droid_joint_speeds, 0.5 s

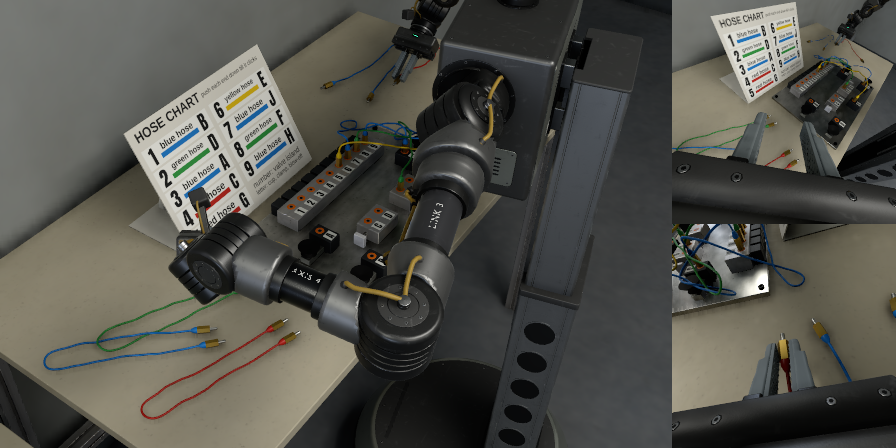R joints 67 74 -125 68 -7 62 -147, 385 -530 64, 17 78 -60, 98 -21 0, 13. L joints 129 101 -123 111 -58 44 -133, 386 435 329, 30 -81 -50, -94 -34 0, 40. Torso joints 872. Base. Camera -114 1291 1232, 26 -70 -67, -93 -36 1

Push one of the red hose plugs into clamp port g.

[0.67, 0.31, 0.41, 1.43, -1.12, -1.83, 1.03, 1.00, 0.00, -0.01, -0.01, -0.01, 0.01, 0.00, 0.00, 0.63, 0.000, 0.000, 0.000, 0.000]
